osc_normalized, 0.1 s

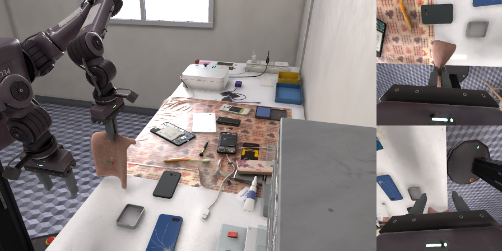R 352 -102 160, 0 17 -98, -100 0 0, 64. L 375 137 182, -1 6 -100, -8 -99 -6, 7. Camera 831 -590 670, -24 84 -49, 96 27 -1

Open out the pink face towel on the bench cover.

[0.000, -0.003, 0.000, 0.003, 0.000, 0.000, -0.17, -0.001, 0.046, -0.073, 0.055, 0.001, 0.026, 0.93]
